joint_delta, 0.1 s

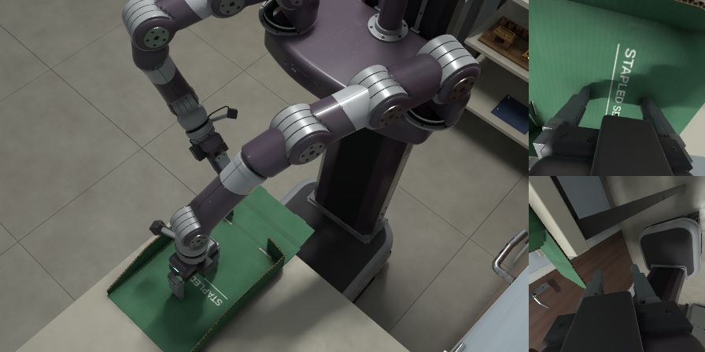R joints 25 82 9 108 -91 -38 73, 300 -149 826, 1 67 -74, -22 -72 -66, 50. L joints -21 90 -6 50 0 47 109, 566 -6 875, 0 0 -100, 100 -3 0, 94. Torso joints 852. Base. Camera 964 441 2192, -44 -32 -84, -65 76 5

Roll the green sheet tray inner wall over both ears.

R549570475439391421581500 L499511499490500502501501 B500500500
